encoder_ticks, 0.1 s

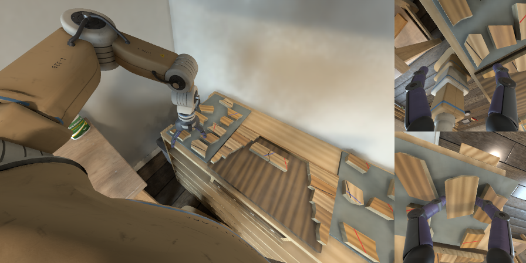R joints 85 55 -124 37 -62 27 -101, 365 -638 52, 0 0 -100, -100 -1 0, 51, tips 0 -34 146, 0 34 146. L joints 103 26 -114 106 -69 6 -56, 372 210 129, 0 0 -100, 71 -71 0, 126, tips 0 75 146, 0 -74 147. Torso joints 601. Base. Camera 86 31 605, 57 28 -78, 43 -90 0
3015,2673,641,2466,1342,2358,903,51,0,-34,146,0,34,146,3220,2346,750,3259,1260,2111,1408,126,0,75,146,0,-74,147,601,0,0,2048

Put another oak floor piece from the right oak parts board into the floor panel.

3036,2708,751,2580,1271,2236,1097,36,0,-15,142,0,7,139,3220,2346,750,3259,1260,2111,1408,126,0,75,146,0,-74,147,601,0,0,2048
